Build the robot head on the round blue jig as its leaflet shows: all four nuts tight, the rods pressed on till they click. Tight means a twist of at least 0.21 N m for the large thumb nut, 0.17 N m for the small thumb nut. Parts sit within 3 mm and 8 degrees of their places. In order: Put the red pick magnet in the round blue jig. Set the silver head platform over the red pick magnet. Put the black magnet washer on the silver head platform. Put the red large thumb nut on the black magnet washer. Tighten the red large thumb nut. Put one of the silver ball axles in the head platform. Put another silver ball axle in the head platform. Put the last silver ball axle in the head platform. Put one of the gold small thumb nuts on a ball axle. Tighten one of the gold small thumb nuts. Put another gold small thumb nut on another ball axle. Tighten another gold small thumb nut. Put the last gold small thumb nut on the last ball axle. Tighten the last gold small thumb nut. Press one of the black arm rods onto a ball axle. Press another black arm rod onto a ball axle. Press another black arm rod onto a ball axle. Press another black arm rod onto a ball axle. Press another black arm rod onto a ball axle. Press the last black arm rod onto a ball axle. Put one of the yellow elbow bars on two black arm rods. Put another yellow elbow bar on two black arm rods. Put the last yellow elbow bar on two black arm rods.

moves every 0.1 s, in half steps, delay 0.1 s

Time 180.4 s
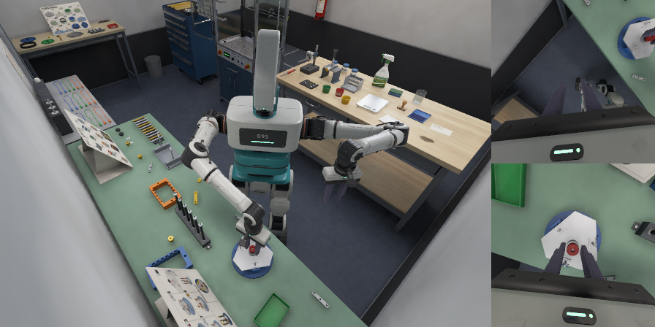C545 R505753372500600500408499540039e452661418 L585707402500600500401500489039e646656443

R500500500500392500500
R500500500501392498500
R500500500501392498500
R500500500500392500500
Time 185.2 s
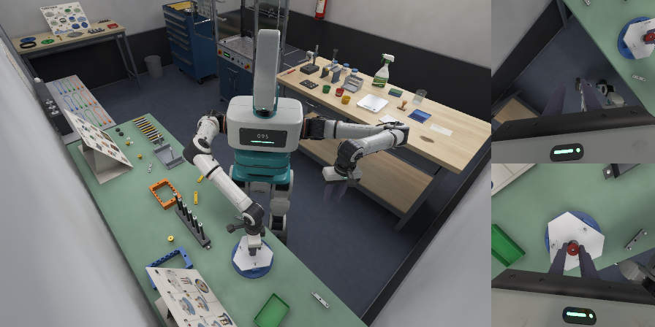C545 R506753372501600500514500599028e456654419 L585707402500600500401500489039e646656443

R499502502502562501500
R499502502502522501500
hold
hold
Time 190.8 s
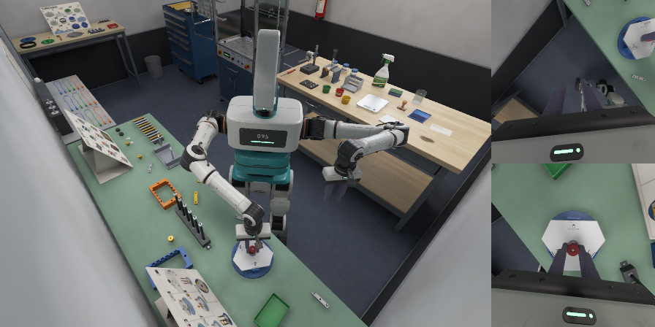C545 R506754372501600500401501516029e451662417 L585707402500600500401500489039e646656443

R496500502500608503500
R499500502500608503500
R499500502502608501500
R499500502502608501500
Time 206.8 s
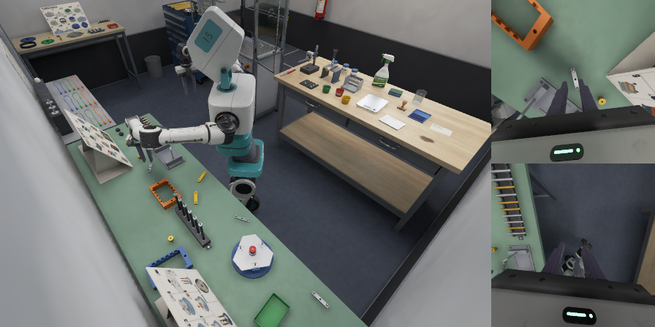C545 R413708615500600500588500548043e469648664 L360756507501600500400501492028e403665450

L494518505500492503500
hold
hold
hold
hold
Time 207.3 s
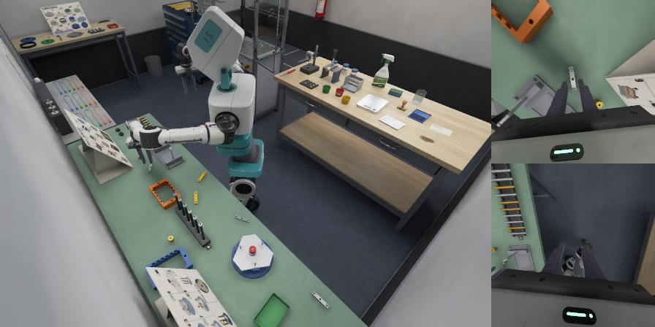C545 R413708615500600500588500548043e469648664 L359758508500600500401500488028e402666451

L501514498
L501530498
L501542498
L500544500
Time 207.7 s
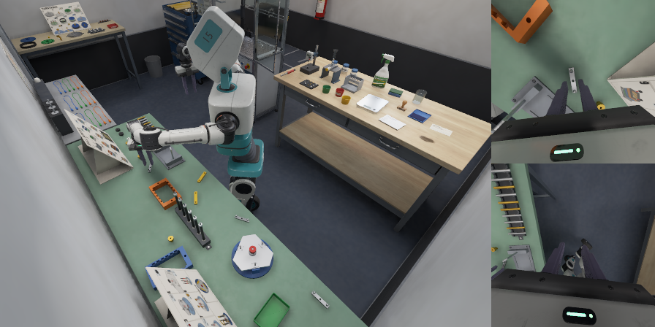C545 R413708615500600500588500548043e469648664 L359765507500600500401500488028e402669452

L501536498
L498524499
L500512500
hold
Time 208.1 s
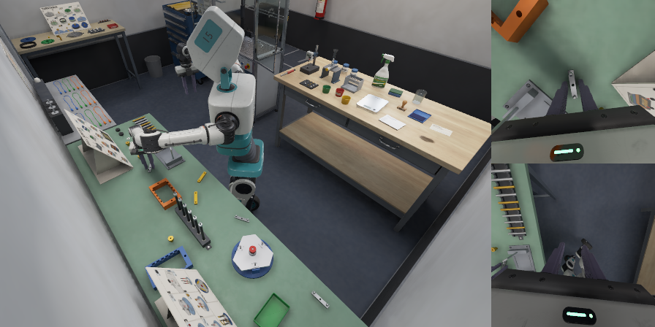C545 R413708615500600500588500548043e469648664 L359769507500600500401500488028e401673452

hold
hold
L500500500500500500473
hold
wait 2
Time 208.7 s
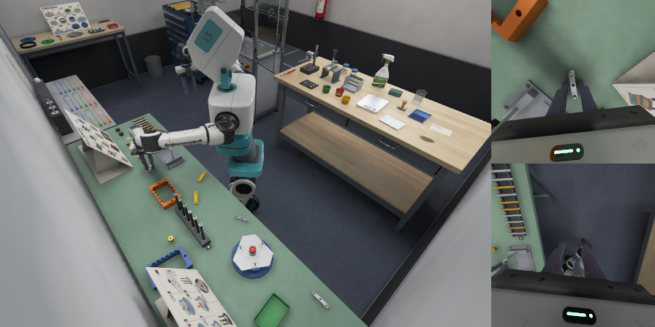C545 R413708615500600500588500548043e469648664 L359769507500600500401500488014e401672452

hold
hold
L500488500
L500470500
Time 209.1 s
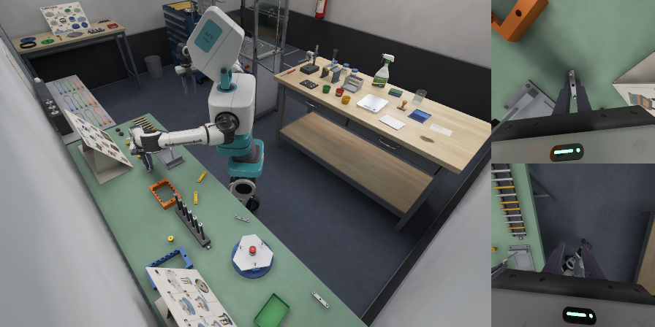C545 R413708615500600500588500548043e469648664 L359768507500600500401500488014e401672452

L498450499e504470495
L500436500e505460496
L500436500
L500448500
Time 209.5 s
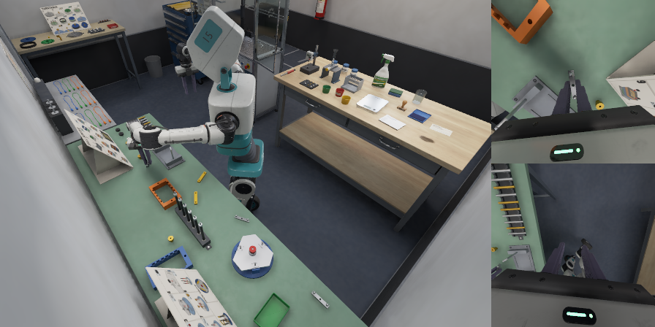C545 R413708615500600500588500548043e469648664 L359756507499600500401499488014e403665451

L500466500
L500484500
hold
hold
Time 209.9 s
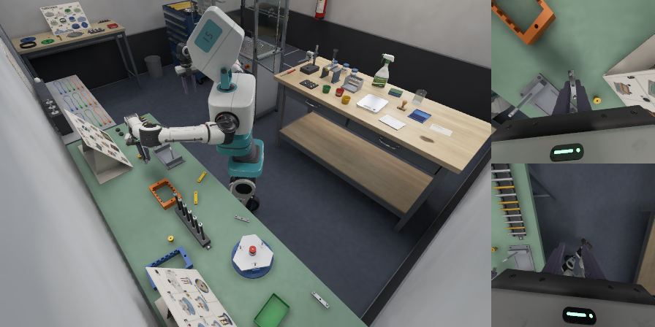C545 R413708615500600500588500548043e469648664 L359752507500600500401500488014e403663450

L500492480500494500500
L499482460500486500500
L501472441501478498500
L501468431501470498500
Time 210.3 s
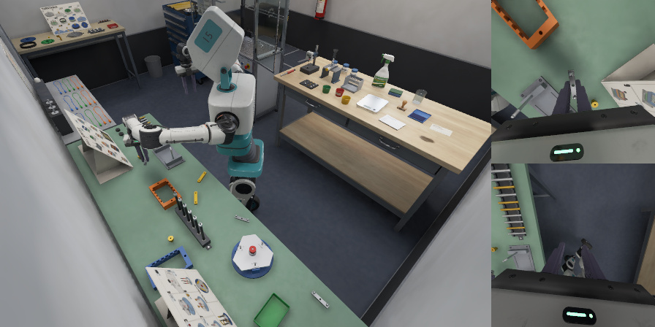C545 R413708615500600500588500548043e469648664 L359748499500600500402500478014e406661444

L499468430498468499500
L500470436498472499500
L500476448500480500500
L499482460500488500500
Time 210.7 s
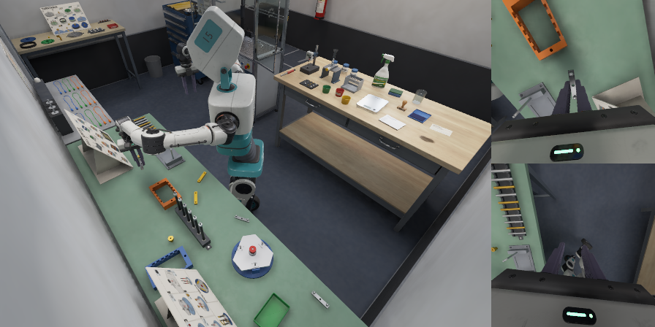C545 R413708615500600500588500548043e469648664 L359742486500600501409500459014e412659434

L499490477498494499500
hold
hold
L499500502499500502500
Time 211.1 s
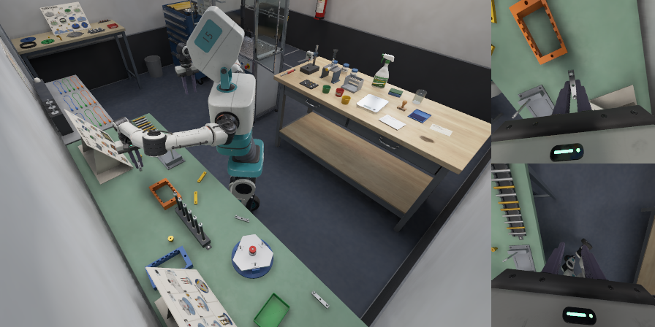C545 R413708615500600500588500548043e469648664 L359741483501600500410501457014e413658433

hold
L500498500
hold
hold
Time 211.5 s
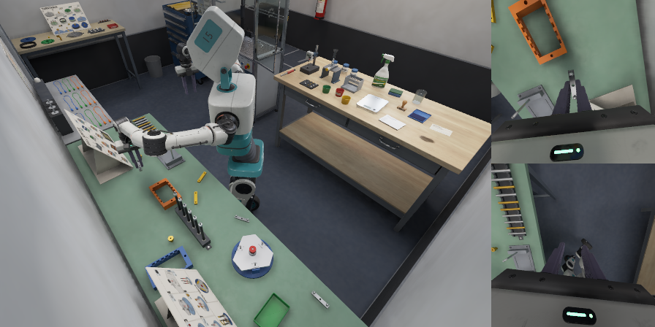C545 R413708615500600500588500548043e469648664 L359740483500600500410500456014e413658433

B497500503
B489500511
B478500522
R504498498 L504498498 B467499533
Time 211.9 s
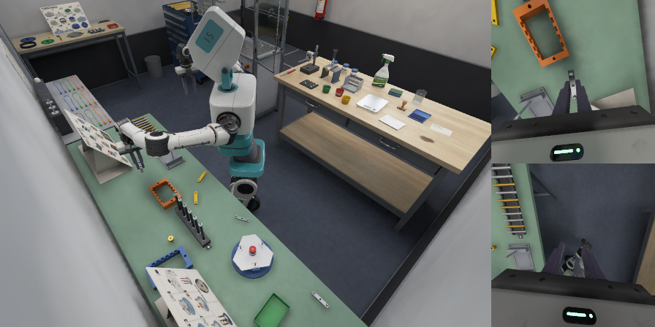C545 R415708610501600500585499552043e469648662 L368741476500600500412500452014e421658430

B458498543
R501498498 L504498498 B449497552
B442497559
B438497563
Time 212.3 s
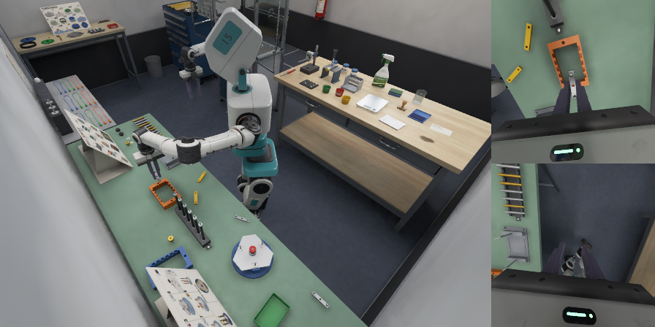C545 R424708598501600500577499563043e471647657 L397741458500600500420500441014e459658419

B436496566
B435496567
R499502502 B436496565
B440496561
